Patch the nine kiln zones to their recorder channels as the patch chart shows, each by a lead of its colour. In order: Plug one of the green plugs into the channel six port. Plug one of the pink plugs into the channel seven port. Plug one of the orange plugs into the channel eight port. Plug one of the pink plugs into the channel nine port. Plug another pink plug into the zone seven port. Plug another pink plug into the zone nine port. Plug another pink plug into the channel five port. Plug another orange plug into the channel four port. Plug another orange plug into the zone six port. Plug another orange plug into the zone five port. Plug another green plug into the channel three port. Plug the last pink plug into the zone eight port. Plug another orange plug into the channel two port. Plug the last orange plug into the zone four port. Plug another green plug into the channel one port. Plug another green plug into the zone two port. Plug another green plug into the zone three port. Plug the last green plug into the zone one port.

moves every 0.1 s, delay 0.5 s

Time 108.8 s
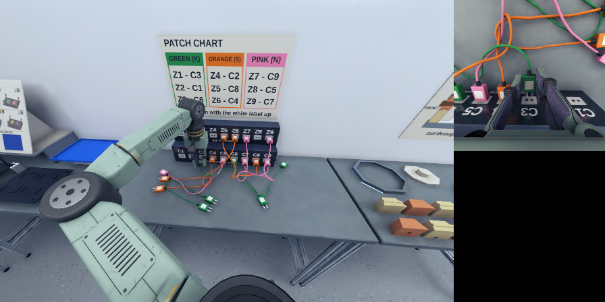C538 R470615374500600501400500506024e431568293

R501500509
R501500510
R501500511
R501500511
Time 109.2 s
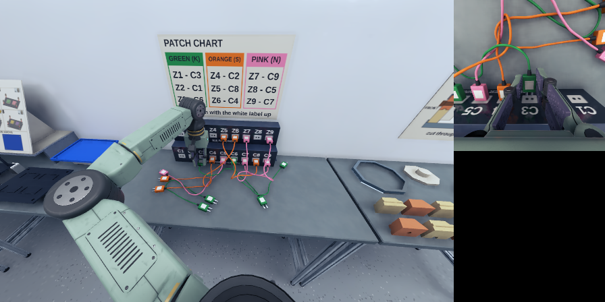C538 R470615375500600500400500508024e432567295

R501501511
R501501509
hold
hold
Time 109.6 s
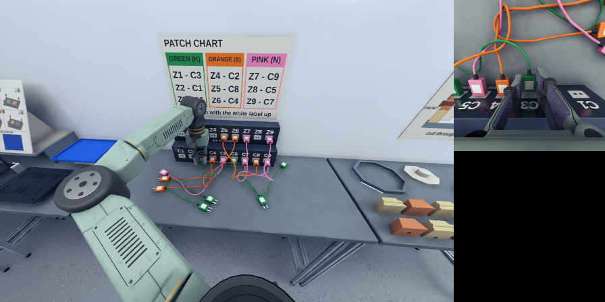C538 R471615379500600499400500508024e434567298

R501501502
R500501498
hold
R500500498
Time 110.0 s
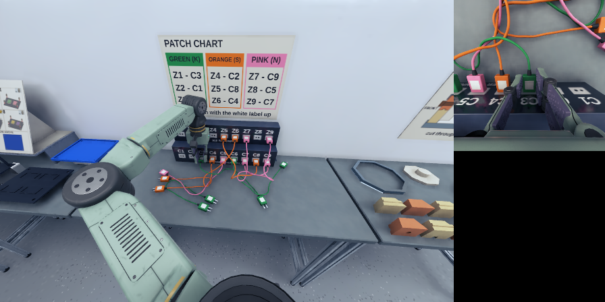C538 R471615380499600498400500508024e435567300

hold
hold
R501500499500500500512
R501500500
